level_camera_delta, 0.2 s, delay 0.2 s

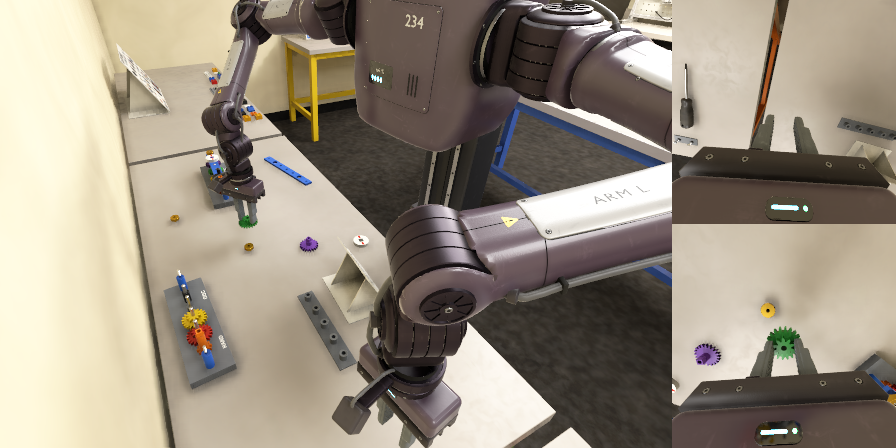R -247 620 858, 0 100 0, -91 0 42, 29. L 78 487 227, 0 100 0, -60 0 80, 28. Base. Camera 699, 0 60 80, 100 0 0

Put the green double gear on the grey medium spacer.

R479489424500485501471 L501500500 B500500500
